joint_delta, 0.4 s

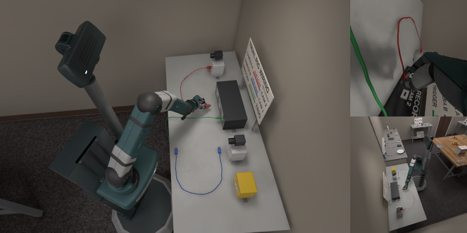R joints -77 42 107 -25 -62, 224 628 918, 63 38 -68, -53 85 -1, 4, tips 17 34 124, 16 60 125, 7 45 63. Torso joints 644. Base. Camera 460 -133 2024, -28 46 -84, 90 44 -6

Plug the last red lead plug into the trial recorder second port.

R504503492508499496t502529488i506471486m500500500 B500500500
